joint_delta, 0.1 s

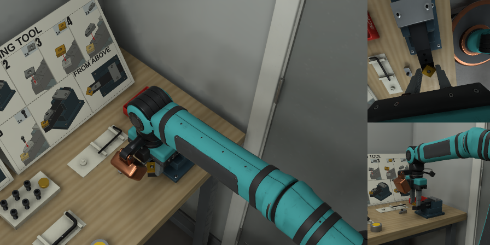R joints 15 -16 119 -1 78 -96, 467 -112 78, -1 -1 -100, -99 16 1, 35. Camera 47 561 1351, 27 -52 -81, -86 -51 5

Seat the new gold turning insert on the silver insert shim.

R500500501500499500515
